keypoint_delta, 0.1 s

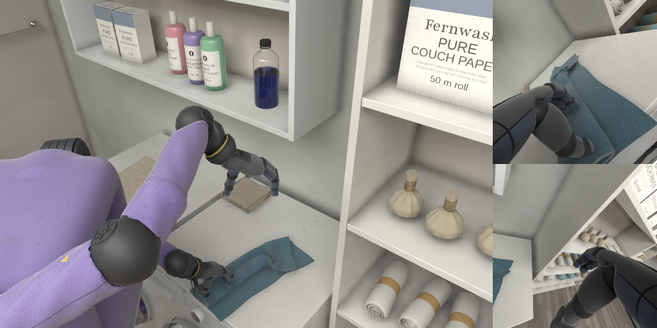R -19 552 701, 0 100 0, 100 0 4, 83, tips 17 -11 104, 26 92 107, 7 92 107. L -144 1035 831, 3 100 0, -77 2 -64, 55, tips 17 -5 105, 26 -76 107, 7 -76 107. Camera 1062, -3 57 82, 100 5 0

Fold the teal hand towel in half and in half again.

R500500500 L500506500497501498504500503t500500500i500500500m500500500
